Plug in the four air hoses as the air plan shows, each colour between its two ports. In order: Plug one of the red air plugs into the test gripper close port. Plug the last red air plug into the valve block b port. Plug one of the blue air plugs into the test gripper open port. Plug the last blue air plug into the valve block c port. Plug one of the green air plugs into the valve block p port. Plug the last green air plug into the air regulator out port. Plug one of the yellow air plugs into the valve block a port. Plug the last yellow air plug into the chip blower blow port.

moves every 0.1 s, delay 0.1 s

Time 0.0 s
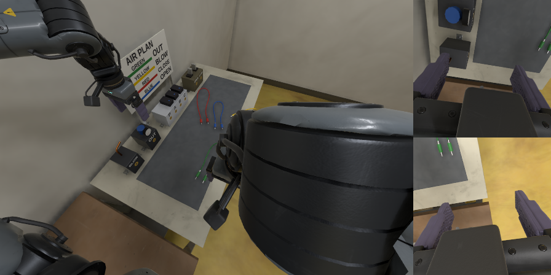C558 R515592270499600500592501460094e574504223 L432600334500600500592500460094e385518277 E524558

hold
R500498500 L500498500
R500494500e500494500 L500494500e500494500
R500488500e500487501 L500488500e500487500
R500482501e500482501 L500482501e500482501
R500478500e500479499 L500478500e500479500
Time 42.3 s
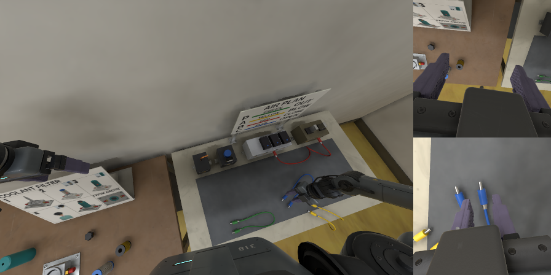C568 R611704243475595480440501580031e650570232 L406598260500600500598500520094e381514190 E489569

hold
R500511500500499500500
R500521500499499500500
R499522500
R499519500500499500500
R500515499
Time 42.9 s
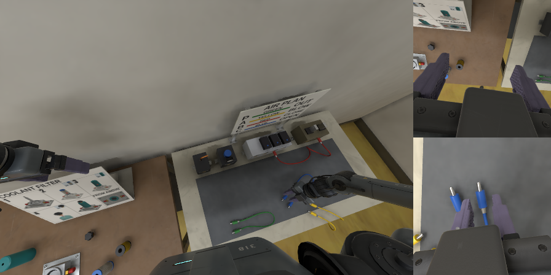C568 R611713243475594479438501579031e648577238 L406598260500600500598500520094e381514190 E489569

R500511500
R500506501
hold
hold
R500500500500500500469
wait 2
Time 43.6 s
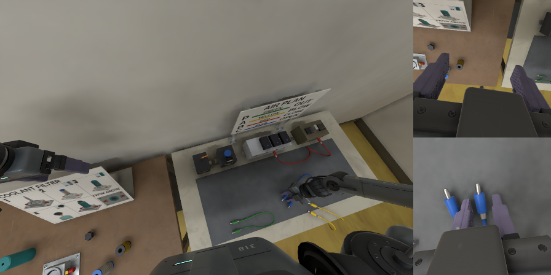C568 R611716243475594479438501579031e648579240 L406598260500600500598500520094e381514190 E489569

hold
hold
hold
hold
hold
R501486501500501500500
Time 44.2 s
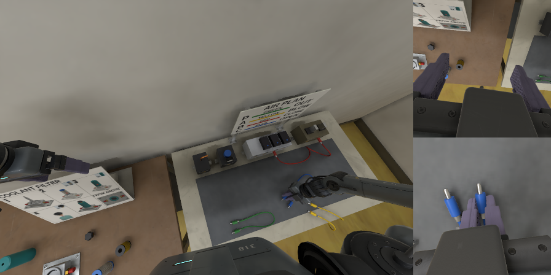C568 R611716243475594479438501579014e648579240 L406598260500600500598500520094e381514190 E489569

R504471504500504500500
R513467513500514500500
R519471523500523500500
R524479529500527500500
R527488533501529499500e501493488
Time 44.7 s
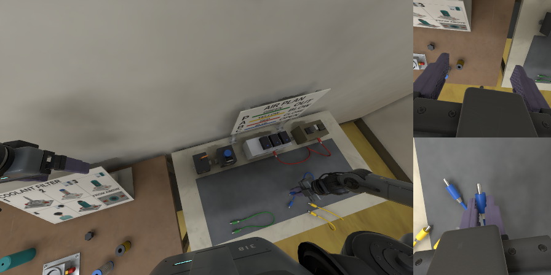C568 R619701253470595487465501594014e650567230 L406598260500600500598500520094e381514190 E489569

R528494533500530499500e501499491
R528497532500531499500
R529498532501530499500
R529498532500530498500
R529498532500530498500
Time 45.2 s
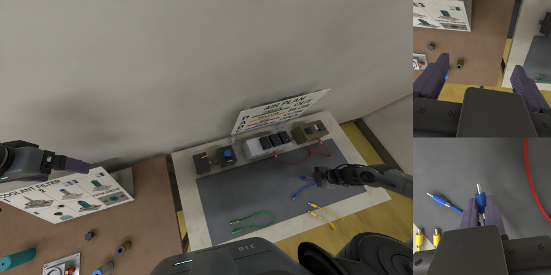C568 R635699271470595506523502597014e651567227 L406598260500600500598500520094e381514190 E489569

R529497533500530499500
R530497533500530499500
R530498533500530499500
R529499534499531499500
R528500533499531499500
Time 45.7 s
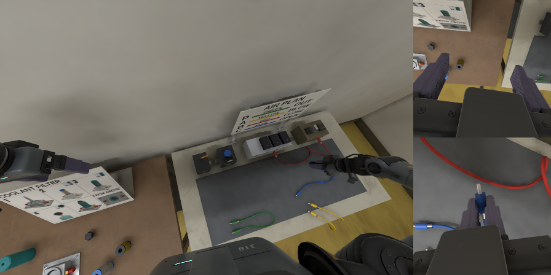C568 R651698289479596520573502568014e650570231 L406598260500600500598500520094e381514190 E489569

R525503535499529499500
R521507536499527499500
R511513534500520499500
R503516529500512499500
R498516522500506499500
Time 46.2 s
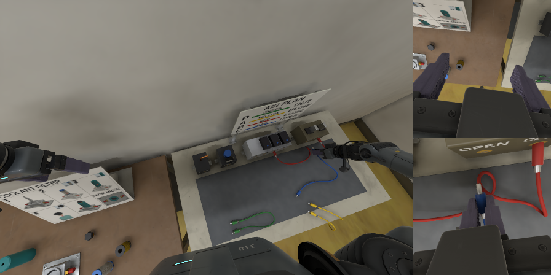C568 R659703308490596525595501531014e647578244 L406598260500600500598500520094e381514190 E489569

R496512516500502500500
R497507508
hold
hold
hold
hold
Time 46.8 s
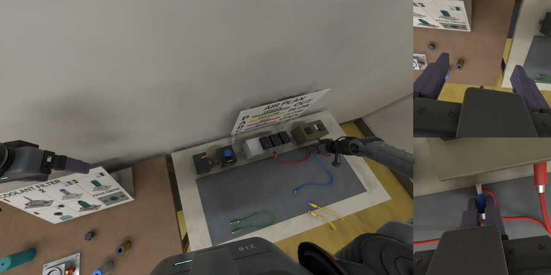C568 R658706312491596526596501529014e645582248 L406598260500600500598500520094e381514190 E489569

R502500502
R503499504499500499500
R503499505
R503500505499500499500
R501500505
R499499506
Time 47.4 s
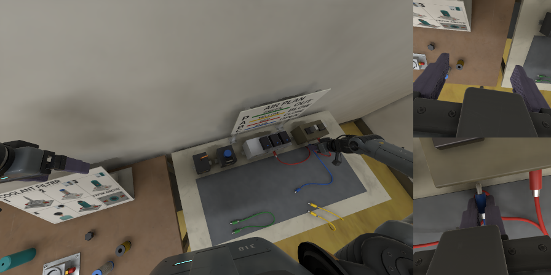C568 R659706315492597524596501530014e644583250 L406598260500600500598500520094e381514190 E489569

R499500506
R499500506
R498500506
R498500507
R498500508
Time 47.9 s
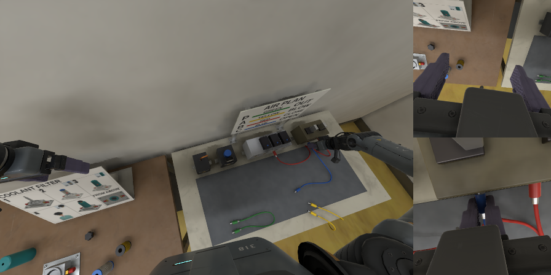C568 R658706317492597524596501530014e643584252 L406598260500600500598500520094e381514190 E489569

R497500508
R497500508
R497500510
R497500512
R496500513
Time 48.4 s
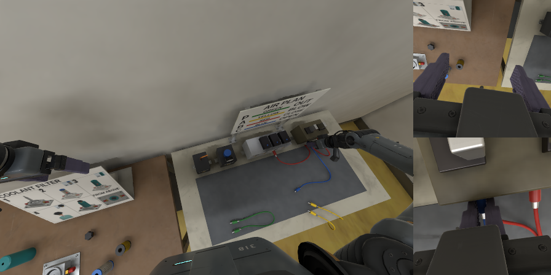C568 R658706319492597523596501530014e642584254 L406598260500600500598500520094e381514190 E489569

R497500513
R497500513
R499500502501500500500
hold
hold
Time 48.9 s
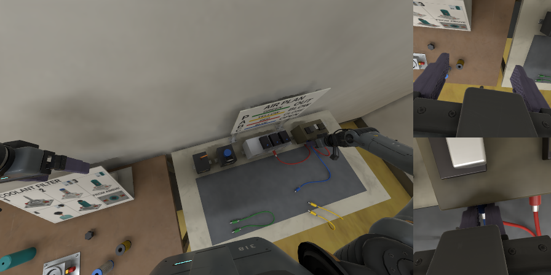C568 R658706319492597522596501530014e642584254 L406598260500600500598500520094e381514190 E489569

hold
hold
hold
R499500501502500500500
R500500499
hold
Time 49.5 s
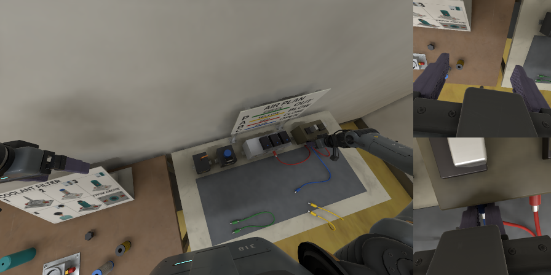C568 R658706319493597524596500529014e642584253 L406598260500600500598500520094e381514190 E489569

hold
R500499499500500501517
hold
hold
hold
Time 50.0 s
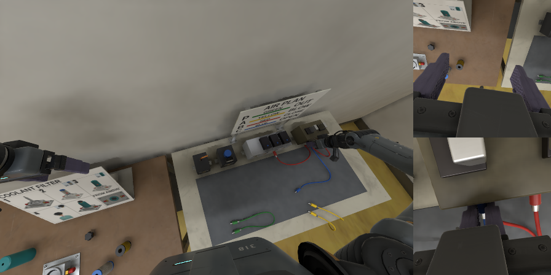C568 R658706319492597524596501529017e642584253 L406598260500600500598500520094e381514190 E489569

hold
hold
R500494496
R501482488500499500500
R499476478501492500500
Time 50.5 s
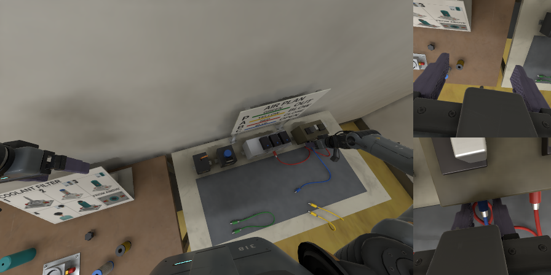C568 R658704317492597524596501530031e644581249 L406598260500600500598500520094e381514190 E489569

R493480469501482500500
R487488465501474501500
R484494467501470501500
R484498469500469501500
R484500470500469501500
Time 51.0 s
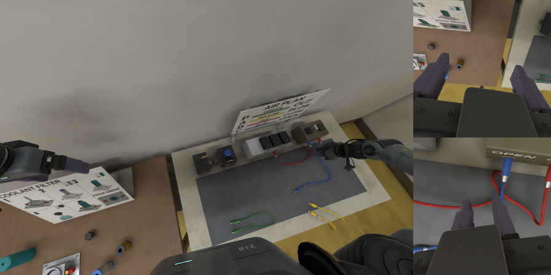C568 R652696300482596520575500567031e649572236 L406598260500600500598500520094e381514190 E489569

R485500469501469501500
R484500468500469501500
R484500468500469501500
R484500469500469502500
R486501467500470502500
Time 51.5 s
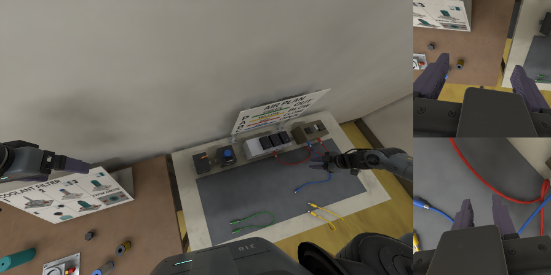C568 R644696283472596506524500597031e650569232 L406598260500600500598500520094e381514190 E489569

R486502468500470501500
R486503469500469501500
R486504469499469501500
R487507470499470501500
R488511471499471501500
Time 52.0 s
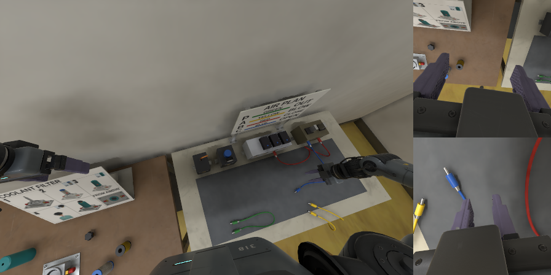C568 R636697265471595488465501594031e650568232 L406598260500600500598500520094e381514190 E489569

R490513473499478501500
R491514478500487501500
R493511485500494500500
R497505493500498500500
hold
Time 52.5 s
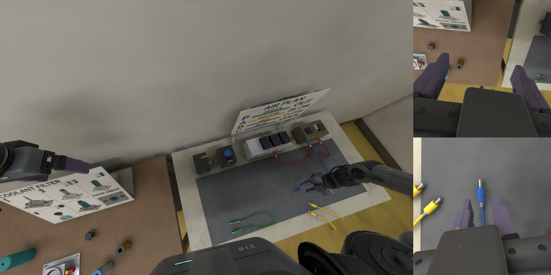C568 R632704254475595480440501580031e650570233 L406598260500600500598500520094e381514190 E489569

hold
hold
R499509499498504503500
R499519498495508506500
R498521499495508507500
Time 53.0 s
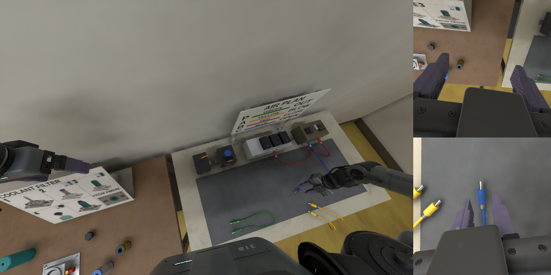C568 R632707253471593479443501582031e649574237 L406598260500600500598500520094e381514190 E489569

R499519500497507506500
R500516500
R501512499
R501506500500500500500
R501502500
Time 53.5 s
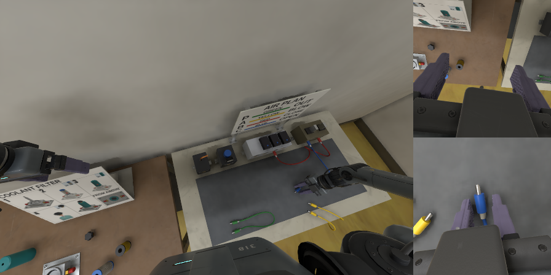C568 R631716253463590477450501586031e647581241 L406598260500600500598500520094e381514190 E489569

hold
R500501500500500499469
hold
hold
R500501500500500500500
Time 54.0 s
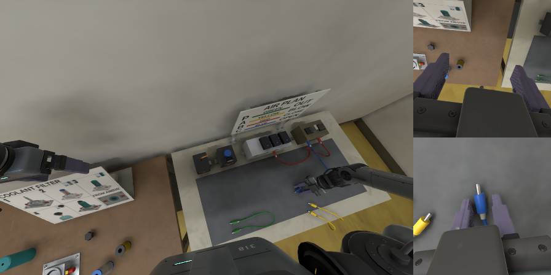C568 R631716253463590477450501586031e647581241 L406598260500600500598500520094e381514190 E489569

hold
hold
hold
hold
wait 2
R500487499500503500500
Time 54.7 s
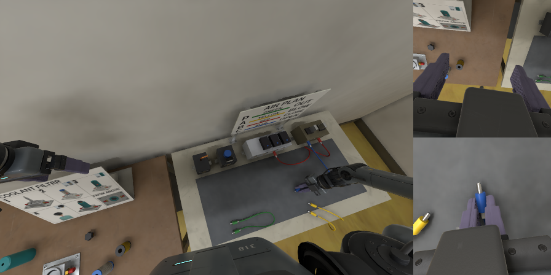C568 R631716253463590478450501586014e647581241 L406598260500600500598500520094e381514190 E489569

R499474502500508499500
R498473510500517498500
R494478517501525498500
R492484521501528498500e504486482 Le500500500
R493489522501529498500
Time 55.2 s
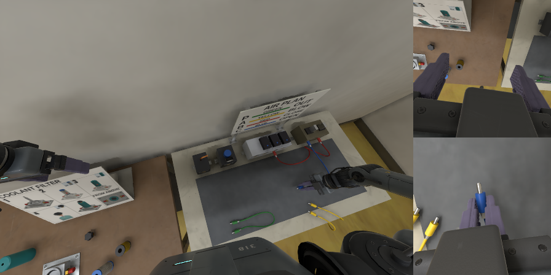C568 R630704258461592490478501597014e650570232 L406598260500600500598500520094e381514190 E489569

R492494524501529498500
R492497523500529497500
R491499524499529497500
R492500525499530497500
R493500525499530498500
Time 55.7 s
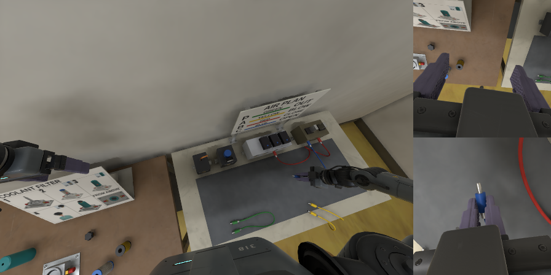C568 R625702271466593511534501594014e650568229 L406598260500600500598500520094e381514190 E489569

R494500524499529498500
R494501524498529498500
R493502524498529498500
R493504524498529498500
R494504523498528498500
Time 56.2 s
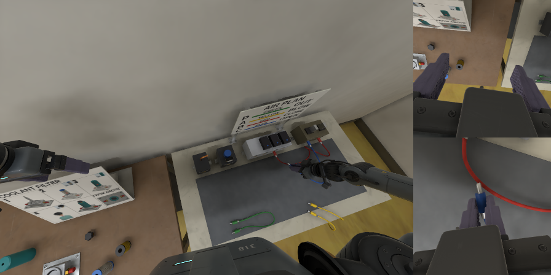C568 R621702285480595524579501561014e650572234 L406598260500600500598500520094e381514190 E489569

R494506525498525498500
R494507526498521499500
R494507523499512500500
R496506517
R497503509
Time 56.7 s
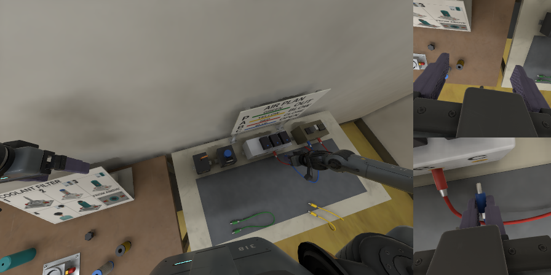C568 R617706298491596526596501529014e647578243 L406598260500600500598500520094e381514190 E489569

hold
hold
hold
R500500500
R501500502
R502500504
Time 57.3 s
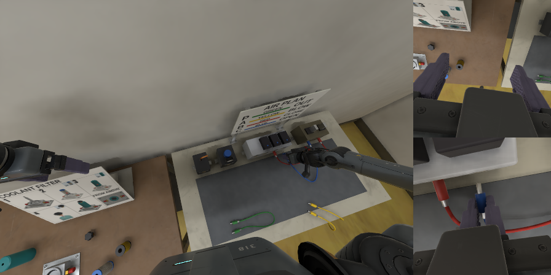C568 R617706300491596526596501529014e647578244 L406598260500600500598500520094e381514190 E489569

R503499505
R503499505
R501499505
R499500505
R498500506
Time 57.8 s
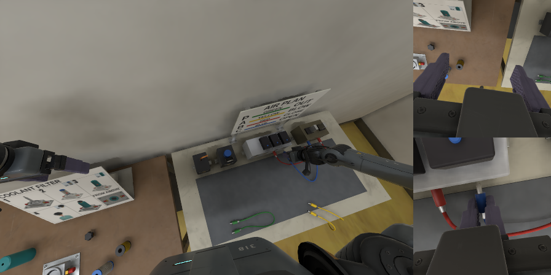C568 R618706302491596526596501530014e646579245 L406598260500600500598500520094e381514190 E489569

R498500506
R499499505
R499500505
R498500507
R498500507
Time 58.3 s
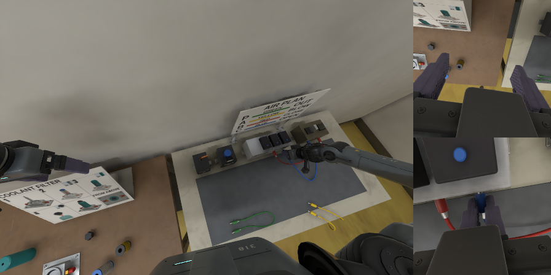C568 R617706305491596526596501530014e646580246 L406598260500600500598500520094e381514190 E489569

R498500508
R498500509
R498500510
R497500512
R497500513
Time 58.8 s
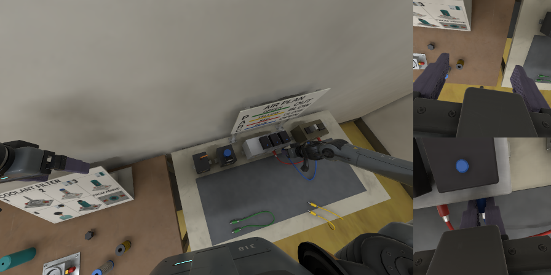C568 R616706307491597525595501530014e645580248 L406598260500600500598500520094e381514190 E489569

R497500512
R497500513
R499500502501500500500
hold
hold
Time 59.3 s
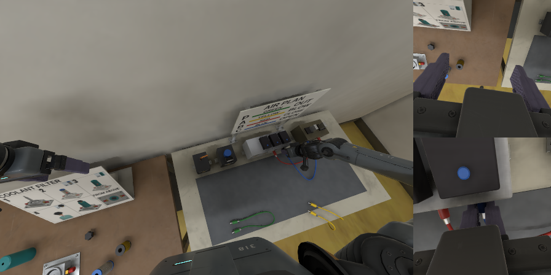C568 R616706306491597524596501530014e645581247 L406598260500600500598500520094e381514190 E489569

R499499503
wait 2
R500500501
R500500499
R501500498501501500500
hold
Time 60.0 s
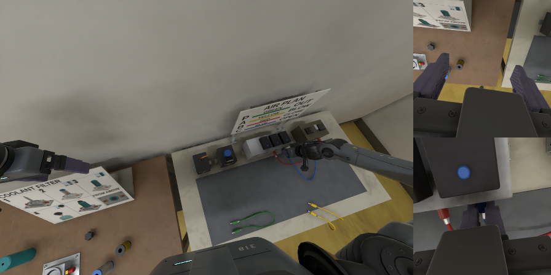C568 R617706306491596525596501529014e645580247 L406598260500600500598500520094e381514190 E489569

hold
R501499498500500500517
hold
hold
hold
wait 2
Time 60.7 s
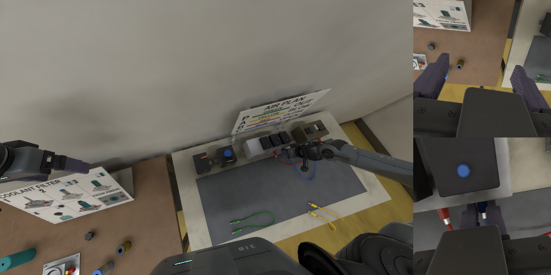C568 R617706306491596526596501529030e646580247 L406598260500600500598500520094e381514190 E489569

R499500501
hold
R500494496
R500482490
R493476479500497500500
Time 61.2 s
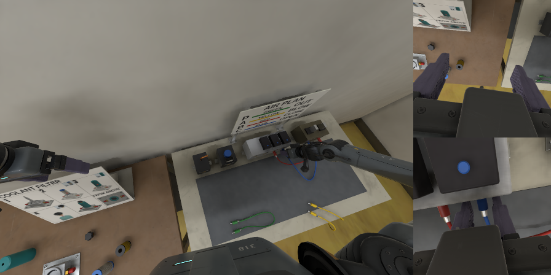C568 R617704305491596526596501529031e647578244 L406598260500600500598500520094e381514190 E489569

R480479467500491500500
R468487457500485500500
R460495453501479501500
R457499452501475501500
R457500452501473501500
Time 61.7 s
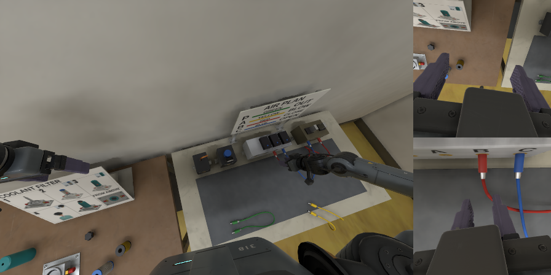C568 R602696283484596523584501554031e650571234 L406598260500600500598500520094e381514190 E489569

R458500453500473501500
R459501454500474501500
R458501454501474501500
R457499453501473501500
R457498452500473501500
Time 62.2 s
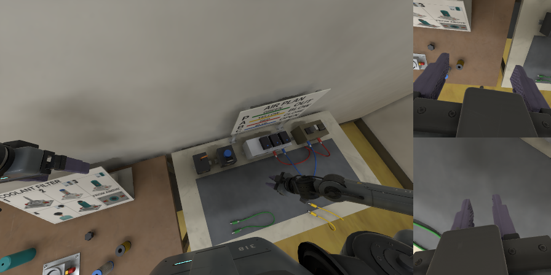C568 R578696257473595513547500588031e649575236 L406598260500600500598500520094e381514190 E489569

R457498452500474501500
R458499452500474501500
R460501452500473501500e487533524
R462503455500475501500e482538526
R463506460500477501500
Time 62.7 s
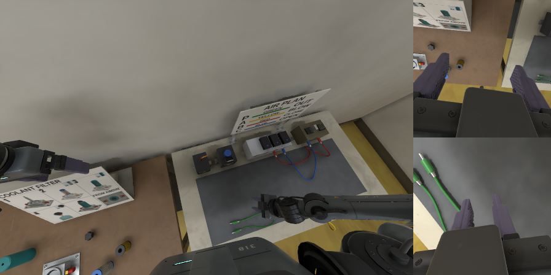C568 R554696228469595497493500600031e643592247 L406598260500600500598500520094e381514190 E489569

R467510463499482501500
R472514471499488500500
R478514478500493500500
R483512483500496500500
R490509488
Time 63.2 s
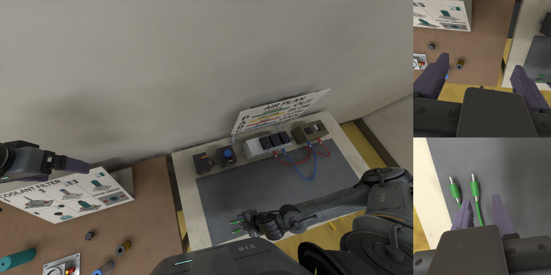C568 R540702213470595490471501596031e630613254 L406598260500600500598500520094e381514190 E489569

R496504495
hold
hold
hold
R501512500500502501500
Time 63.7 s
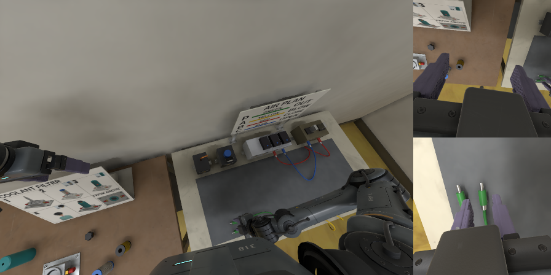C568 R538704211470595490471501596031e629615254 L406598260500600500598500520094e381514190 E489569

R502523500500505501500
R501524499500505501500
R501520500500503501500e494508500
R501516501500502500500
R500511501
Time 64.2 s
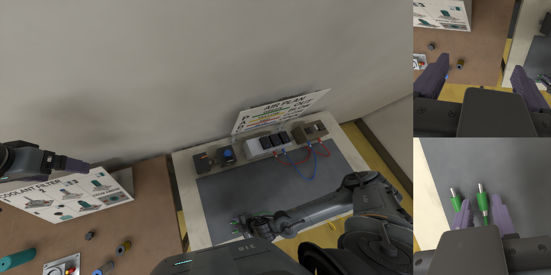C568 R539714211468594491477501597031e626619253 L406598260500600500598500520094e381514190 E489569

R500506500
R501502500
R501502500500500500469
hold
hold
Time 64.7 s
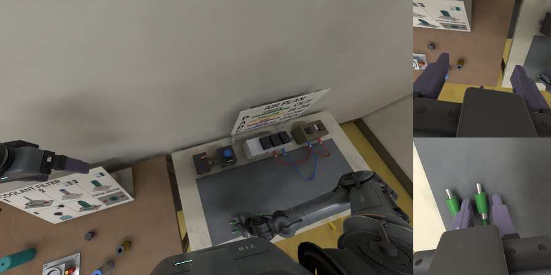C568 R539716211468594492477501597031e626619252 L406598260500600500598500520094e381514190 E489569

hold
hold
hold
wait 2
R500488501
R502475504500503500500
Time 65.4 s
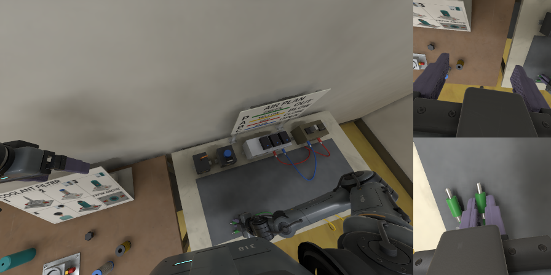C568 R539715211468594492477501597014e627618252 L406598260500600500598500520094e381514190 E489569

R509468515500511499500
R516467526500518499500
R522476537501524499500
R526487543501527499500
R526494545500528499500
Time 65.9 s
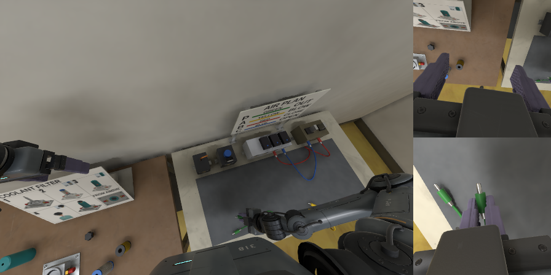C568 R547700224468595502509501600014e639601248 L406598260500600500598500520094e381514190 E489569

R526496545500529499500
R526496544500528499500
R527496544499528499500
R528496544499528499500
R529497545499528499500
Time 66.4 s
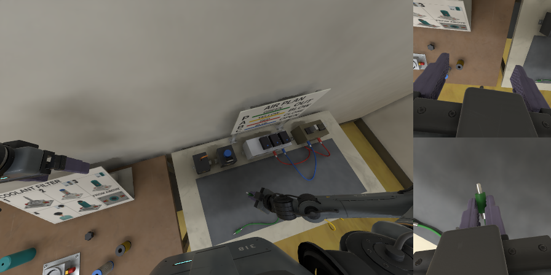C568 R561698249476595517559501580014e645587244 L406598260500600500598500520094e381514190 E489569

R528499545499528499500
R525502546499528499500
R520507545500526499500
R514511542500523500500e492507518
R505513534499516500500
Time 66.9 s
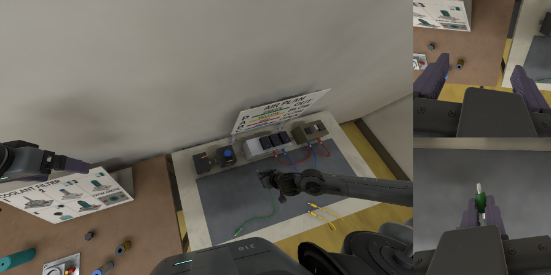C568 R574699274488596526591501541014e644586248 L406598260500600500598500520094e381514190 E489569

R499514527500508500500
R496514519500503500500
R496511513
R497506508
hold
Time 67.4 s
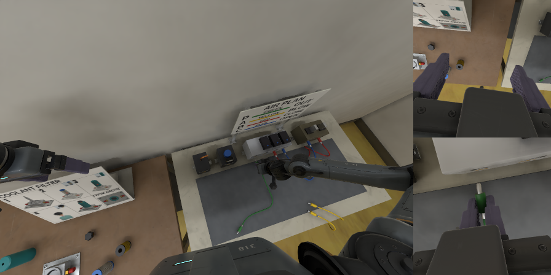C568 R573706287491596527595501530014e639591255 L406598260500600500598500520094e381514190 E489569

hold
hold
hold
R502499502
R504499503
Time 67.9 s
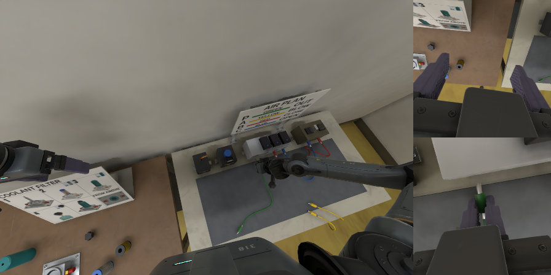C568 R574706287491596527595501530014e640591255 L406598260500600500598500520094e381514190 E489569

R504499504
R503500504499501500500
R501500505
R499500506500500500500
R499500506
